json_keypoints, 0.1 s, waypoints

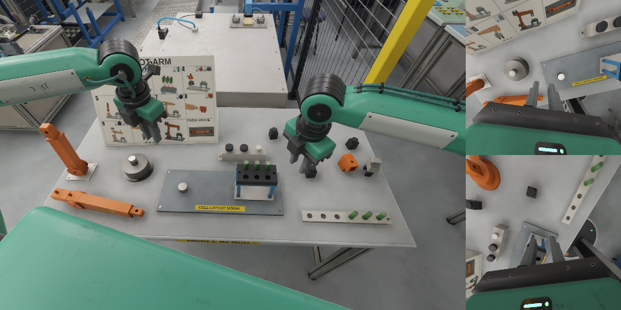R 493 -44 164, 2 -3 -100, -67 -74 1, 27. L 448 347 193, 0 -1 -100, -18 -98 0, 20. Base. Head 17 52. Camera 127 24 625, 59 18 -79, 29 -96 0
{"right": {"points": [490.1, -40.3, 283.9, 508.4, -26.6, 163.8, 477.1, -61.0, 164.1]}, "left": {"points": [447.8, 348.1, 312.7, 444.8, 328.0, 192.8, 451.9, 366.9, 192.7]}, "base": [0.0, 0.0, 0.000], "head": [0.296, 0.906]}

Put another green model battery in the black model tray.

{"right": {"points": [482.1, -88.0, 267.9, 503.3, -75.2, 148.2, 474.4, -111.7, 148.2]}, "left": {"points": [447.5, 347.6, 312.4, 444.4, 327.9, 192.5, 451.6, 366.8, 192.4]}, "head": [0.294, 0.906]}
